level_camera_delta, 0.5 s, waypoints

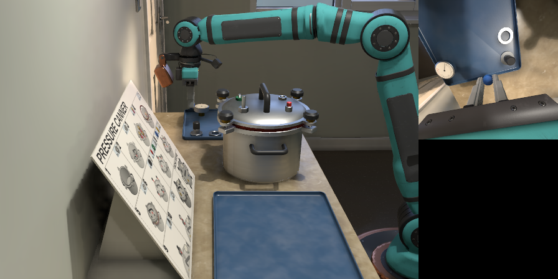R -57 488 1405, 0 100 0, -1 0 -100, 20. Camera 1439, 0 40 92, 100 0 0

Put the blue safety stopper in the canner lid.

R620377398500500500480
